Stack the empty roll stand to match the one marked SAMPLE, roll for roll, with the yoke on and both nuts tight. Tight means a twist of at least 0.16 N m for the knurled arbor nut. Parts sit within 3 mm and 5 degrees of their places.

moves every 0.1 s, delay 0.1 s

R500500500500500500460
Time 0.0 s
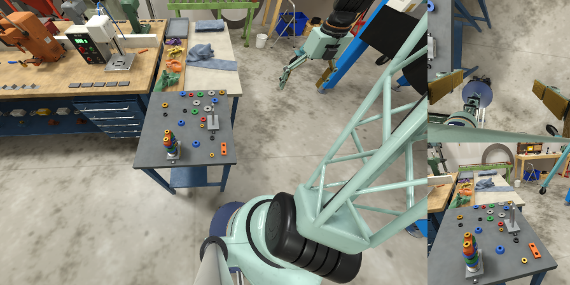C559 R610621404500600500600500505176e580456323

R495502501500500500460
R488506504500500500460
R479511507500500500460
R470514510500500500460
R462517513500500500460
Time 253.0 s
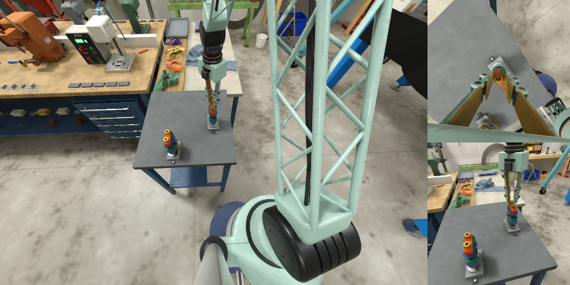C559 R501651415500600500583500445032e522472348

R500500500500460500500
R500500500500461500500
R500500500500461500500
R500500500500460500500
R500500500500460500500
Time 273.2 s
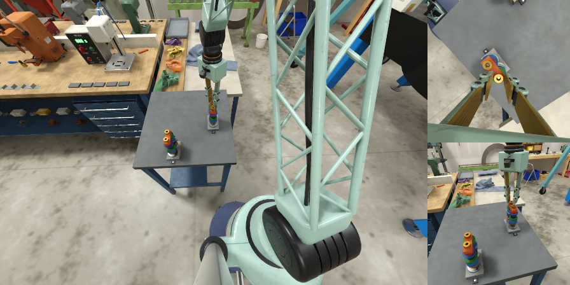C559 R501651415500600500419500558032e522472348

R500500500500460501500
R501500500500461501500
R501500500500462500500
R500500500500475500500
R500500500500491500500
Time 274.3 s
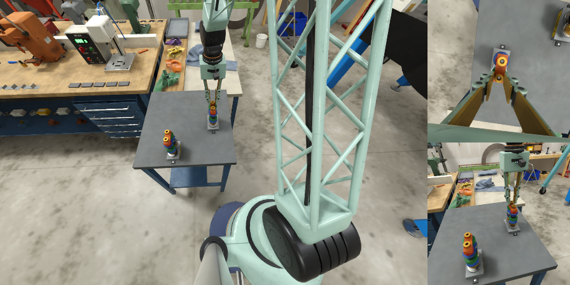C559 R501651415500600500400500492026e522472348

hold
R500500500500501500500
R501500500500514500500
R501500500500530500500
R501500500500538500500
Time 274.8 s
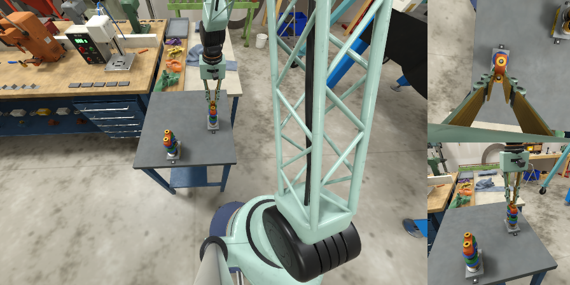C559 R501651415500600500400500501025e522472348

R500500500500539500500
R500500500500539500500
R500500500500539500500
R500500500500539500500
R500500500500539500500
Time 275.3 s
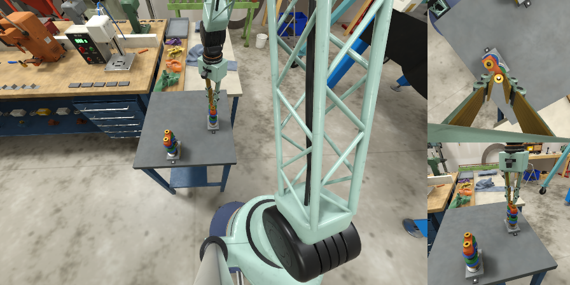C559 R501652415499600500428500569025e522472348

R500500500500539500500
R500500500500539500500
R500500500500539500500
R500500500500539500500
R500500500500538500500
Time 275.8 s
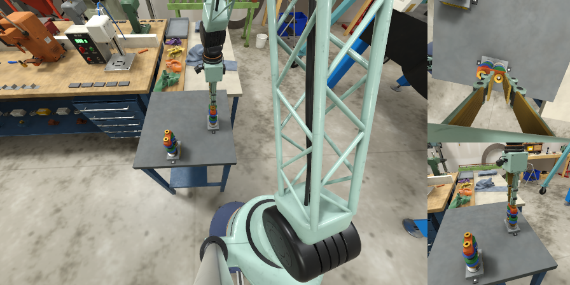C559 R501652415500600500496500600025e522472348

R500500500500538500500
R500500500500539500500
R500500500500539500500
R500500500500539500500
R500500500500539500500
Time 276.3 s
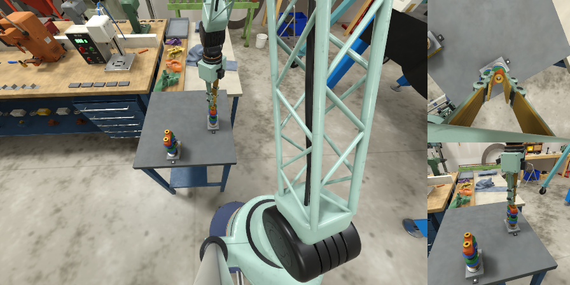C559 R501652415500600500565500576025e522472348

R500500500500539500500
R500500500500539500500
R500499501500539500500
R500499501500540500500
R500500500500540501500
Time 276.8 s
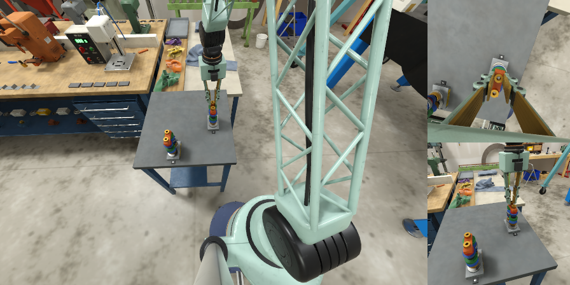C559 R500652415500600500599500511025e522472348

R500500500500532500500
R500500500500516500500
hold
hold
hold
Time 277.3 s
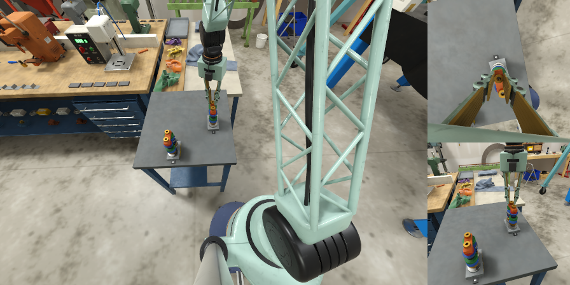C559 R500652416500600500594500467025e522472348

R500500500500501500515
R500500500500501500509
hold
hold
hold
hold
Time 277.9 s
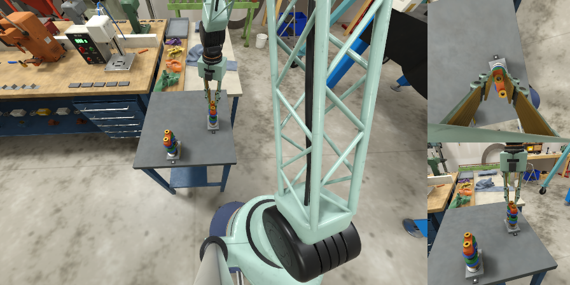C559 R500652416500600500594500466034e522472348

R500499500
R500492500
R500484499
R500474499
R500466500
R500463500
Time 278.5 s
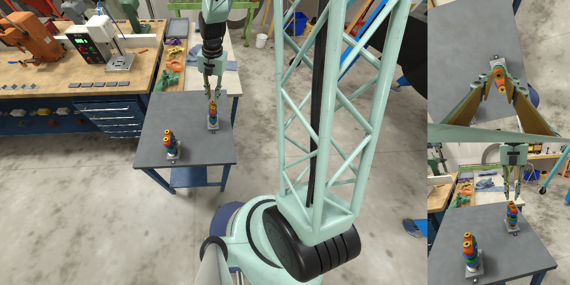C559 R501641415500600500594500466034e524467341

R500464500499500500540
R500471501499500500540
R500477501499500500540
R500484500499500500540
R500489500500500500540
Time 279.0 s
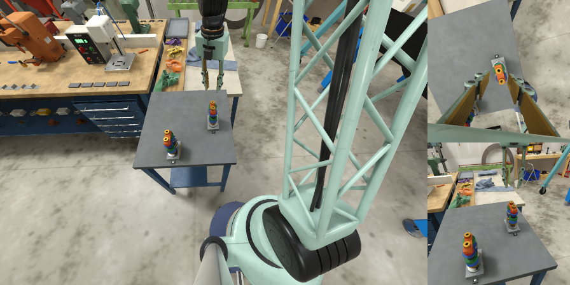C559 R500625415500600500594500466067e527461333

R501495500500500500540
R500499500499500500539
R500500501
hold
hold
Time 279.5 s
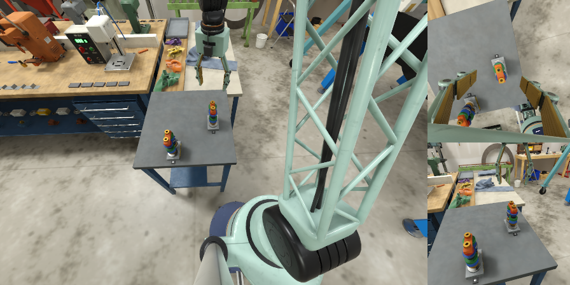C559 R501624415500600500594500466120e527460332

hold
hold
hold
R500501500
hold
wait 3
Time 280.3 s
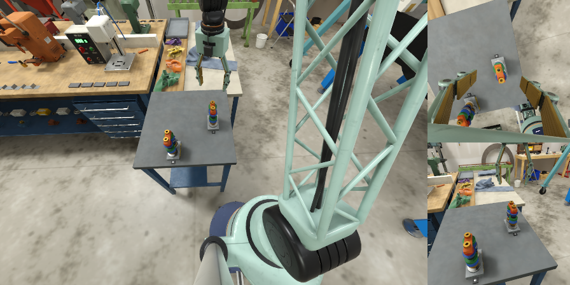C559 R501624415500600499594500466120e527460332

hold
hold
hold
hold
hold
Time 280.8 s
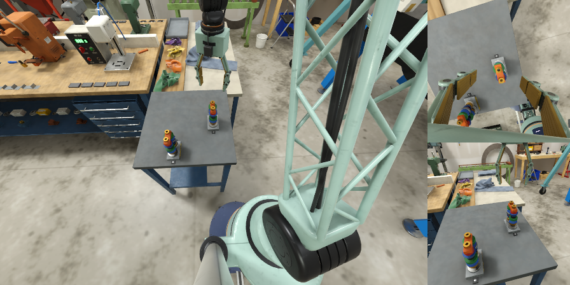C559 R501624415500600500594500466120e527460332

done
